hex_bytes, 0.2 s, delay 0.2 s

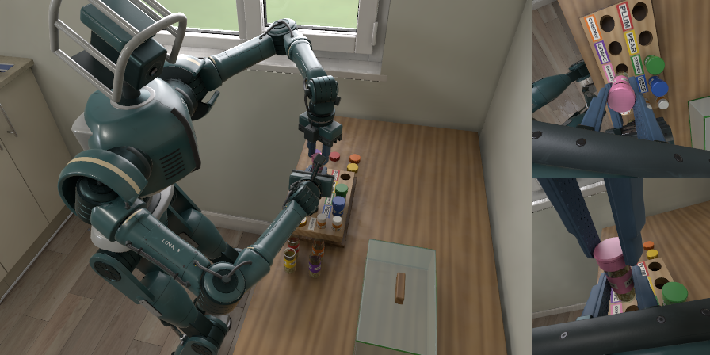R 104 809 916, 25 34 91, 96 1 -27, 29. L 105 757 917, -2 100 2, 70 2 -72, 36. Base. Camera 1752, -3 67 74, 100 5 0

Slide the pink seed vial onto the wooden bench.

7CC81D7527F37FE805FFF94F76C8BA800800800FFF800800800
